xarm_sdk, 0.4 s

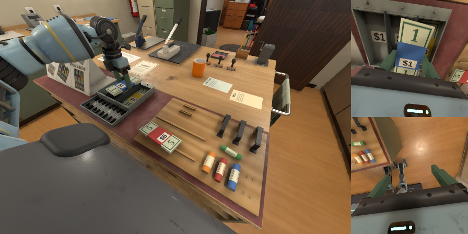R 322 -288 258, 0 0 -100, 0 -100 0, 110. L 480 507 88, -1 -1 -100, -12 -99 1, 65. Base. Head 32 49. Camera 190 41 401, 56 35 -75, 52 -85 0
right.set_servo_cartesian([322.1, -288.2, 257.5, 180.0, -0.1, 0.0])
right.set_gripper_position(850)
left.set_servo_cartesian([479.6, 506.6, 88.3, 179.3, 0.4, -6.7])
left.set_gripper_position(504)
base.move(0.0, 0.0, 0.0)
head.move(31.6, 48.7)

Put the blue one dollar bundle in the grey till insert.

left.set_servo_cartesian([482.7, 563.6, 87.7, 179.8, -0.5, -0.2])
left.set_gripper_position(351)
head.move(31.5, 48.7)
